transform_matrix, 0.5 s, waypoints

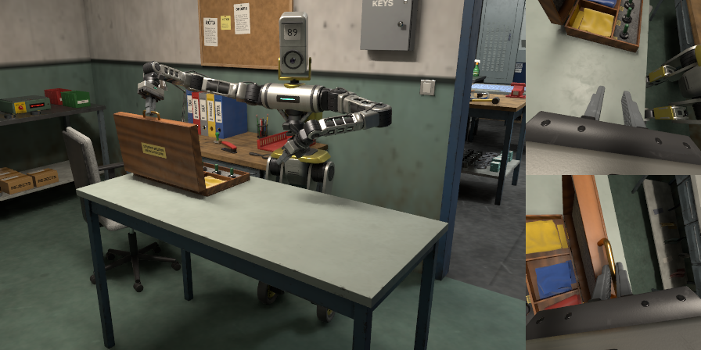R 569 -427 346, 49 31 -82, 87 -15 46, 10. L 396 115 158, -12 -70 -71, -99 16 0, 30. Base. Camera 2037 949 680, -83 -47 -30, -49 87 -1
right matrix: -0.021 0.873 0.487 0.569 0.940 -0.148 0.306 -0.427 0.340 0.464 -0.818 0.346; gripper: 0.010
left matrix: -0.111 -0.987 -0.116 0.396 -0.699 0.161 -0.697 0.115 0.707 0.004 -0.708 0.158; gripper: 0.030
base: 0.000 0.000 0.000

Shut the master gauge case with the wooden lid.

right matrix: 0.028 0.939 0.342 0.506 0.934 -0.146 0.325 -0.417 0.356 0.310 -0.882 0.346; gripper: 0.007
left matrix: -0.117 -0.987 -0.110 0.396 -0.697 0.161 -0.699 0.115 0.707 -0.005 -0.707 0.159
